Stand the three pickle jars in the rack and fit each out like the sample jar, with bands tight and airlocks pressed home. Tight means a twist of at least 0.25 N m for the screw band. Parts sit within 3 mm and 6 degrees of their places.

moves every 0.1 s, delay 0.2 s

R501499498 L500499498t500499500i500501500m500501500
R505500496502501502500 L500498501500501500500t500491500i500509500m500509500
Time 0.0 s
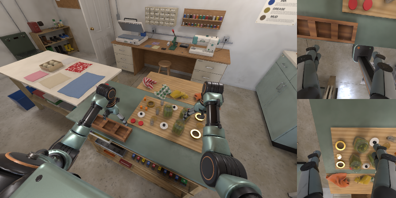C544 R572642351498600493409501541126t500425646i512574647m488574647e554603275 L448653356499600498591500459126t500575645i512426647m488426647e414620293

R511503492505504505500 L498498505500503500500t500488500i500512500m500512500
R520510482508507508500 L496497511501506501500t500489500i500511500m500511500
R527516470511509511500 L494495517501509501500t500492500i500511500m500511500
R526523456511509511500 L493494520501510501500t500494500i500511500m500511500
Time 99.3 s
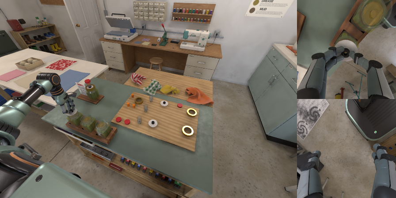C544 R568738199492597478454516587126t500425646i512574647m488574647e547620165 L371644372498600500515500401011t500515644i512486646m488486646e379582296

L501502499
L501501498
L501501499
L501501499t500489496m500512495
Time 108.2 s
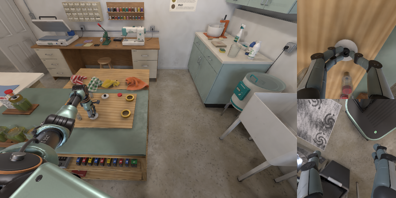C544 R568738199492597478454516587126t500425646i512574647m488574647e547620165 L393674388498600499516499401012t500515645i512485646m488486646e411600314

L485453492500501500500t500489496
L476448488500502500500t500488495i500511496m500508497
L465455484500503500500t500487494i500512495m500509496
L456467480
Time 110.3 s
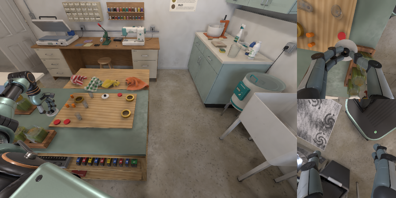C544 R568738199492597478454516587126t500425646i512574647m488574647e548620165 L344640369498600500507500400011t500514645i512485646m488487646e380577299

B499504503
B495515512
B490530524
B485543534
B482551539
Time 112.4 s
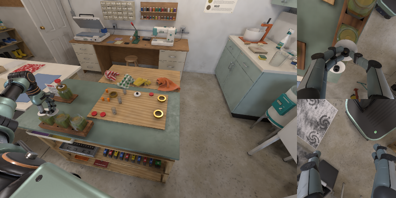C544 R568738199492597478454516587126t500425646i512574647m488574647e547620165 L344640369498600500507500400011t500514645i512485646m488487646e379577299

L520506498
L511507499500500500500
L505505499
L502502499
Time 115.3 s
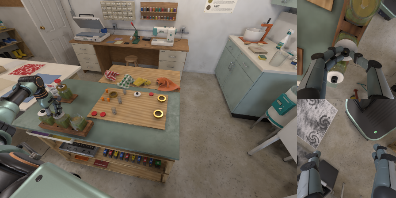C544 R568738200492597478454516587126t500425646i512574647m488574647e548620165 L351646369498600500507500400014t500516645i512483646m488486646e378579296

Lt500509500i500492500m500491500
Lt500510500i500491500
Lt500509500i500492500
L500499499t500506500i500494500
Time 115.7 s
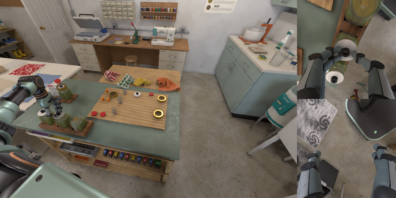C544 R568738199492597478454516587126t500425646i512574647m488574647e548620165 L351646369498600500507500400029t500524645i512477646m488478646e378579296

L500498499t500502501m500499501
L502489497t500498501
L505477495500499500500t500497500i500501500
L505479495i500504501
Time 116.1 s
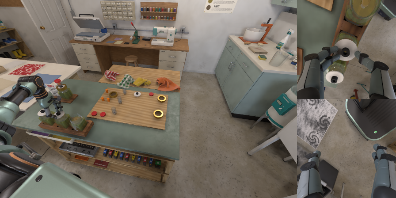C544 R568738199492597478454516587126t500425646i512574647m488574647e548620165 L351645369498600500507500400037t500528646i512471646m488476647e378577295

hold
L502498498i500503500
hold
hold
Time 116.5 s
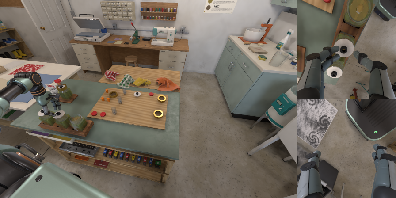C544 R568738200492597478454516587126t500425646i512574647m488574647e548620165 L352640368498600500508500400034t500526645i512475647m488476647e375571294

hold
B499502496
B498506489
B496511479
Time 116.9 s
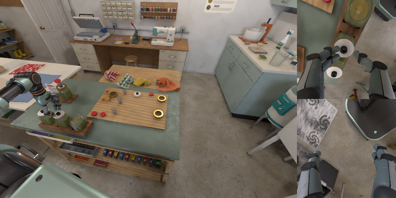C544 R568738199492597478454516587126t500425646i512574647m488574647e547620165 L352640368498600500508500400033t500526645i512476646m488476647e374571294

B495516468
B493521458
B492525450
B491529442
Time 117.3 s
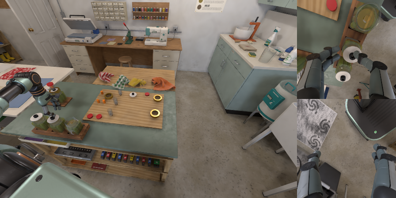C544 R568738200492597478454516587126t500425646i512574647m488574647e547620165 L352639368498600500508500400033t500526645i512476646m488476647e374571294

B490532436
B489535429
B489537426
B489540421
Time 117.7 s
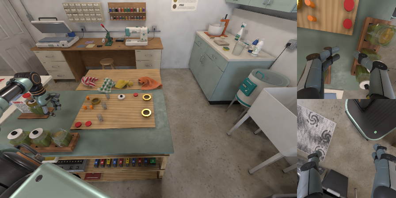C544 R568738200492597478454516587126t500425646i512574647m488574647e547620165 L352640368498600500508500400033t500526645i512476646m488476647e374571294

B488542418
B488541419
B488542417
B489541418
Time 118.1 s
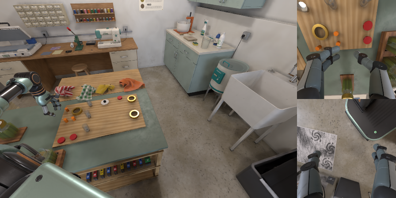C544 R568738200492597478454516587126t500425646i512574647m488574647e548620165 L353640368498600500508500400033t500526645i512476646m488476647e375571294

B489540421
B489537425
B489535430
B490532435
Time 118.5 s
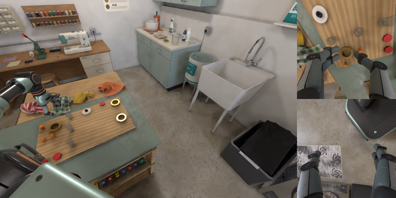C544 R568738199492597478454516587126t500425646i512574647m488574647e548620165 L353640368498600500508500400033t500526645i512476646m488476647e375571294

B491528444
B492525450
B494521459
B495516468
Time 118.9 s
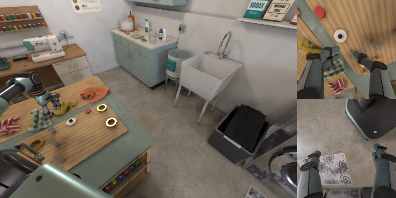C544 R568738199492597478454516587126t500425646i512574647m488574647e548620165 L353640368498600500508500400033t500526645i512476646m488476647e375571294

B496510479
B498505488
L502497498
hold
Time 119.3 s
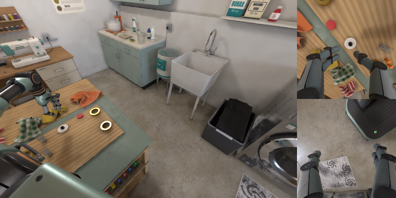C544 R569738199492597478454516587126t500425646i512574647m488574647e548620164 L353640368498600500508500400033t500526645i512476646m488476647e375570293

hold
hold
hold
hold
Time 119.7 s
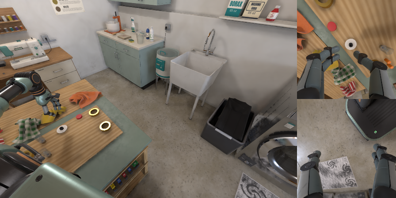C544 R568738199492597478454516587126t500425646i512574647m488574647e547620165 L352639368498600500508500400033t500526645i512476646m488476647e374571294

hold
hold
L498516494
L494535490500499500500
L492548487
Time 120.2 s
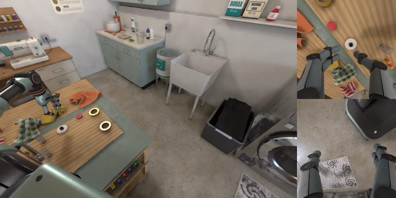C544 R568738199492597478454516587126t500425646i512574647m488574647e548620165 L352640368498600500508500400033t500526645i512476646m488476647e375572293

L492549487500499500500
L492549487500498501500
L493544490
L496534494
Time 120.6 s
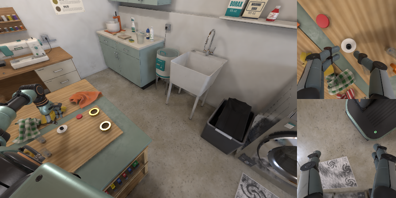C544 R568738199492597478454516587126t500425646i512574647m488574647e548620165 L349658363499600499509499400033t500526645i512476646m488476647e377581292

L499523497
L500511499
hold
L500499499
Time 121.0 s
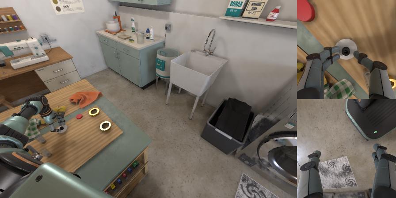C544 R568738199492597478454516587126t500425646i512574647m488574647e548620165 L347674360498600499511500401033t500526645i512476646m488476647e383591295

Lm500499500
Lt500496500i500504500m500504500
Lt500489500i500512500m500512500
Lt500489500m500512500
Lt500497500i500501500m500501500
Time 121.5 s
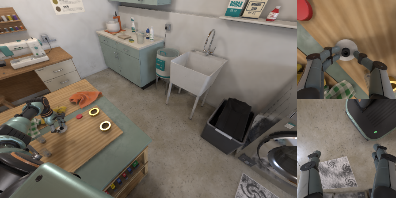C544 R568738200492597478454516587126t500425646i512574647m488574647e547620165 L347674360498600500511500401029t500524645i512478646m488478647e383591295

Lt500496498i500503498m500503498
Lt500491496i500507497m500506497
Li500508497
Lt500494498i500506498m500505499
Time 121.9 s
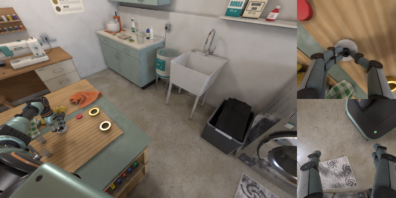C544 R568738200492597478454516587126t500425646i512574647m488574647e547620165 L347674360498600500511500401016t500517645i512483646m488484646e383591295

Lt500493497i500507498m500505498
Lt500492497
Li500508498m500506498
L501496500t500491497
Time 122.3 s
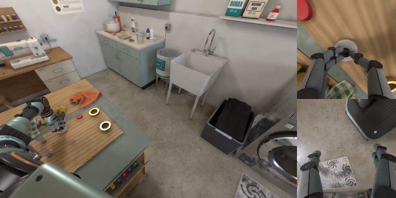C544 R568738199492597478454516587126t500425646i512574647m488574647e548620165 L347674360498600500511500401013t500516644i512485646m488486646e383591295

L502484501m500507498
L504470504t500490497i500509497
L509458511500501500500t500490496
L514452519t500489496i500510497m500508498
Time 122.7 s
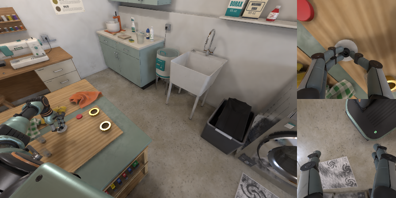C544 R568738199492597478454516587126t500425646i512574647m488574647e548620165 L347670361498600500511500401012t500515645i512485646m488487646e381588293

L515451524500502499500m500508497
L514455525
L513461521500501500500t500488495i500510496
L510470515500501500500i500511496m500509497
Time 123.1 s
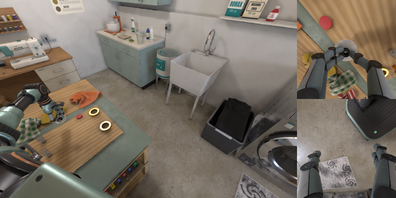C544 R568738200492597478454516587126t500425646i512574647m488574647e548620165 L351653368498600500509500400012t500515645i512485646m488487646e380583296

L505482507t500487495
hold
Lm500509496
hold
